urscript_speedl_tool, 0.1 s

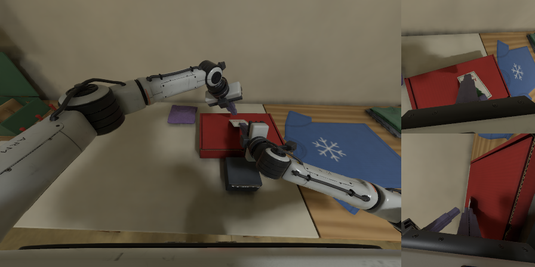R 180 416 392, 0 43 90, -1 90 -43, 0. L 153 403 468, 49 82 29, 87 -44 -22, 0. Base. Head 0 50. Camera 549, 0 77 64, 100 0 0

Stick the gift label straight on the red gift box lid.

speedl(in_tool([0.001, 0.019, -0.006, -0.04, 0.00, 0.00]), a=5) # right
rq_move(255) # right
speedl(in_tool([0.002, 0.013, 0.018, 0.00, 0.00, 0.00]), a=5) # left
rq_move(255) # left
set_base([0.000, 0.000, 0.00])
set_head([0.00, 0.00])
